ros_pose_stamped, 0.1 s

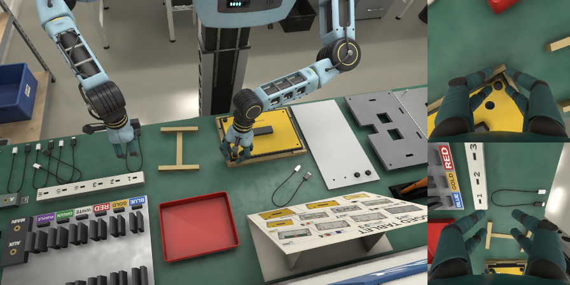R 364 -419 940, -1 0 -100, -100 1 1, 42, tips 19 -30 131, 19 29 131, -19 29 131, -19 -29 131. L 417 -89 861, 18 -11 -98, -50 -87 0, 19, tips 19 18 131, 19 -17 131, -19 -19 131, -19 19 131. Base. Camera 797 -282 1631, -49 15 -86, 22 98 5
right_pose: {position: {x: 0.3640, y: -0.4190, z: 0.9404}, orientation: {x: 0.705, y: -0.709, z: -0.006, w: 0.003}}
right_gripper: {position: 0.0424}
right_thumb: {thumb_x: 0.0188, thumb_y: -0.0295, thumb_z: 0.1312}
right_index: {index_x: 0.0186, index_y: 0.0290, index_z: 0.1310}
right_middle: {middle_x: -0.0186, middle_y: 0.0291, middle_z: 0.1309}
right_ring: {ring_x: -0.0186, ring_y: -0.0291, ring_z: 0.1313}
left_pose: {position: {x: 0.4174, y: -0.0892, z: 0.8608}, orientation: {x: 0.960, y: -0.257, z: 0.103, w: 0.027}}
left_gripper: {position: 0.0192}
left_thumb: {thumb_x: 0.0186, thumb_y: 0.0184, thumb_z: 0.1308}
left_index: {index_x: 0.0186, index_y: -0.0170, index_z: 0.1311}
left_middle: {middle_x: -0.0186, middle_y: -0.0190, middle_z: 0.1311}
left_ring: {ring_x: -0.0186, ring_y: 0.0191, ring_z: 0.1310}
base: {forward: 0.0000, left: 0.0000, turn_left: 0.000}

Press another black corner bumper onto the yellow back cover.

right_pose: {position: {x: 0.3641, y: -0.4190, z: 0.9402}, orientation: {x: 0.705, y: -0.709, z: -0.005, w: 0.004}}
right_gripper: {position: 0.0426}
right_thumb: {thumb_x: 0.0188, thumb_y: -0.0292, thumb_z: 0.1306}
right_index: {index_x: 0.0186, index_y: 0.0294, index_z: 0.1311}
right_middle: {middle_x: -0.0186, middle_y: 0.0294, middle_z: 0.1309}
right_ring: {ring_x: -0.0186, ring_y: -0.0294, ring_z: 0.1313}
left_pose: {position: {x: 0.4181, y: -0.0892, z: 0.8622}, orientation: {x: 0.960, y: -0.257, z: 0.103, w: 0.028}}
left_gripper: {position: 0.0209}
left_thumb: {thumb_x: 0.0185, thumb_y: 0.0190, thumb_z: 0.1308}
left_index: {index_x: 0.0186, index_y: -0.0182, index_z: 0.1313}
left_middle: {middle_x: -0.0186, middle_y: -0.0194, middle_z: 0.1312}
left_ring: {ring_x: -0.0186, ring_y: 0.0185, ring_z: 0.1308}
base: {forward: 0.0000, left: 0.0001, turn_left: 0.000}
